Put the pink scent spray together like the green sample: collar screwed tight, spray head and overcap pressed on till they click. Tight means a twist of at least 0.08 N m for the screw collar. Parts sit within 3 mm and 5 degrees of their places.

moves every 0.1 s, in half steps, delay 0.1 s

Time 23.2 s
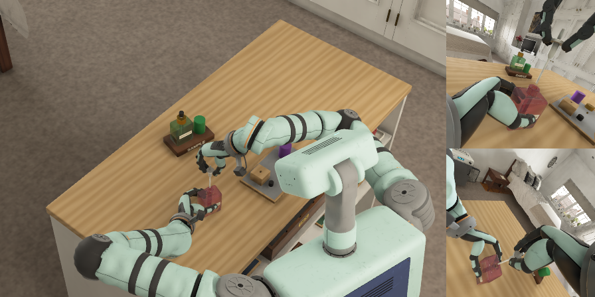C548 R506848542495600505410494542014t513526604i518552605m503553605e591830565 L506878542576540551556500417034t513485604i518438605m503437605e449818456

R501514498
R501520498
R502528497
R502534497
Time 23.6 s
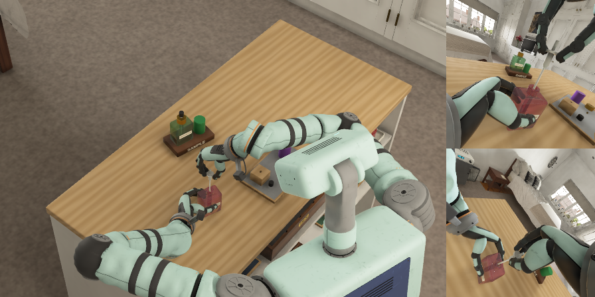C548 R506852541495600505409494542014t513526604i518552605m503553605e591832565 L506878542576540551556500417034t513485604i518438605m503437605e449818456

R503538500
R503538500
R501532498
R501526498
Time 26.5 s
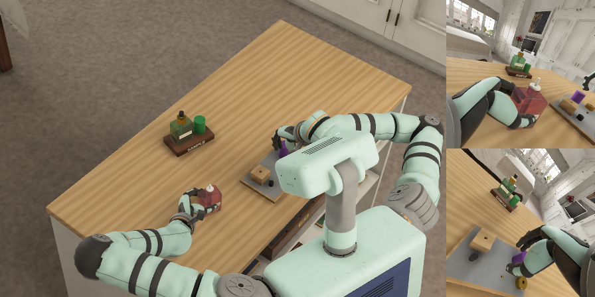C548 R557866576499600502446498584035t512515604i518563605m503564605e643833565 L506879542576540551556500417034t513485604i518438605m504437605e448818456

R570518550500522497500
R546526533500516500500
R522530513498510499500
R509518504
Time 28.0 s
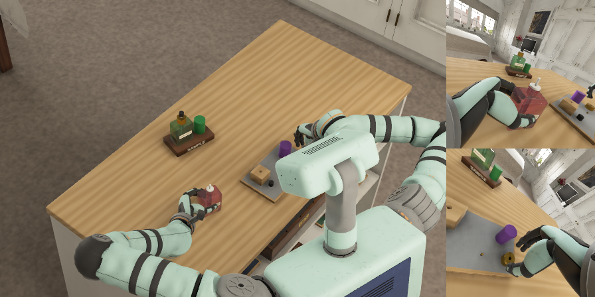C548 R570874586500600500460500592035t512515604i518563605m503564605e656832560 L506879542576540551556500417034t513485604i518438605m504437605e449818456

R502526501
R500524500
R498518499
R501512498
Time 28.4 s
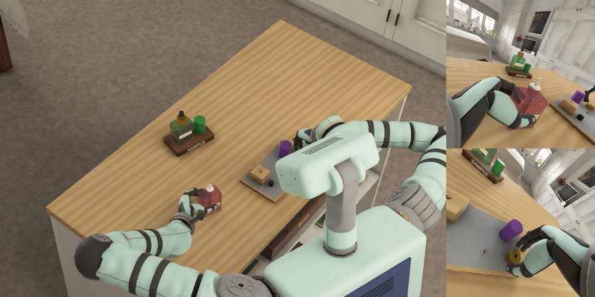C548 R570880586500600501460499592035t512515604i518563605m503564605e656835559 L506879542576540551556500417034t513485604i518438605m504437605e449818456

hold
hold
R500498497
hold
Rt500503500i500498500m500497500
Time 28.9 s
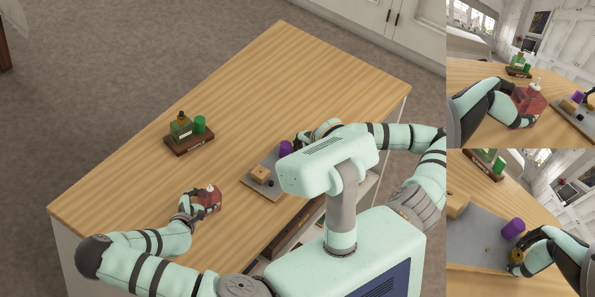C548 R570881586500600501460499592035t512515604i518563605m503564605e656836559 L506879542576540551556500417034t513485604i518438605m504437605e449818456

R500498500t500505500i500492500m500491500
R500502500t500505500i500490500m500495500
Rt500505500i500496500m500495500
R501498498t500504500i500496500m500496500
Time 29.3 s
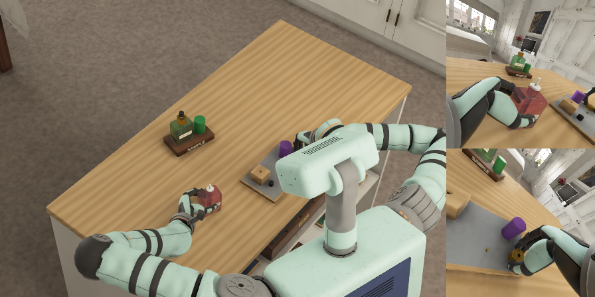C548 R570882586500600501460499592024t513520604i518555605m503557605e656837559 L506879542576540551556500417034t513485604i518438605m504437605e448818456

Rt500501500i500499500m500499500
Rt500505499i499495499m500498499
Rt501509497i499493498m500497498
Rt501511497i499493498
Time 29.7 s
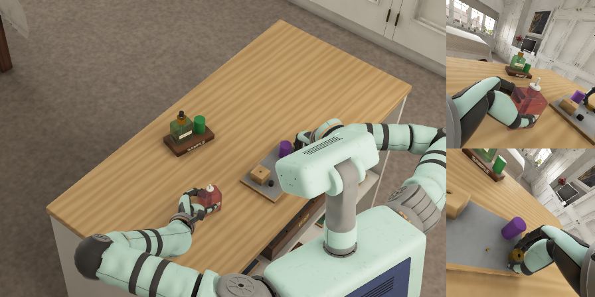C548 R570882586500600501460499592022t513521605i518555605m503556605e656837559 L506879542576540551556500417034t513485604i518438605m504437605e449818456

Rt501512497i500491498m500495499
Lt501476493
R501494498
R501482498
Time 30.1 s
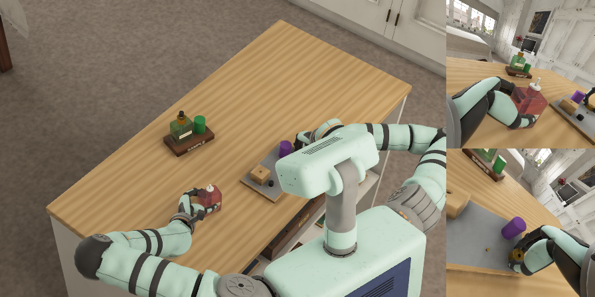C548 R570882586500600501460499592020t513522604i518553605m503555605e656837559 L506879542576540551556500417034t513485604i518438605m504437605e448818456

R500464497501496498500
R491446491501482498500
R482434484500468500500
R457442467499458502500t501513497i499492497
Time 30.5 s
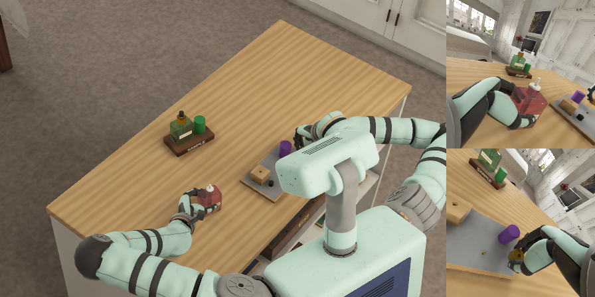C548 R568872585501600501448499586020t513522604i518553605m503555605e656831560 L507879542576540551556500417034t513485604i518438605m504437605e449818456

R434456451500452500500t501514496i499491497
R421466441500450500500t501515496i499490497m501495498
R418470439500448500500t501516496
R419474437500448500500
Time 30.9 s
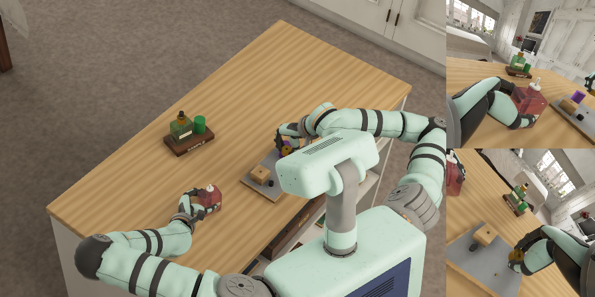C548 R552864573501600502420499560020t513522604i518553605m503555605e644833565 L506879542576540551556500417034t513485604i518438605m504437605e449818456

R419474437499448502500
R419472437499448502500e415520513 L501498498
R419472437500448500500e408516508
R418472439500448500500e406510504
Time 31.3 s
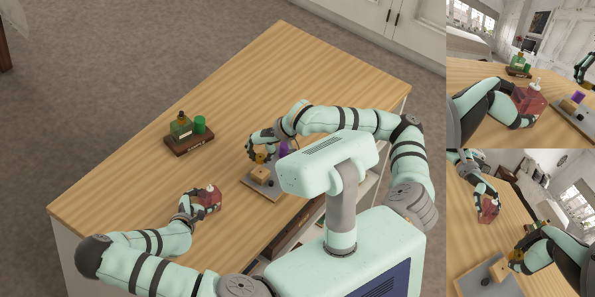C548 R534858560500600502403500524019t513522604i518553606m504555605e626836569 L507879542576540551556500417034t513485604i518438605m504437605e449818456

R418472439499448502500e402506499
R419474437499450502500e401502491
R423474440499452502500e403500485
R430486447499454502500
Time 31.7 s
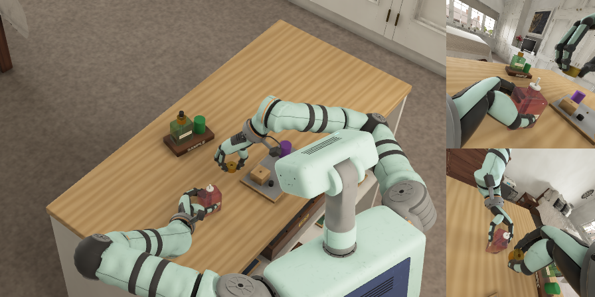C548 R515853548500600501401500485019t513522604i518553606m504555605e604836568 L506879542576540551556500417034t513485604i518438605m504437605e449818456

R443504457500462500500
R467518474502474501500
R490526490500484503500
R500516497499492502500
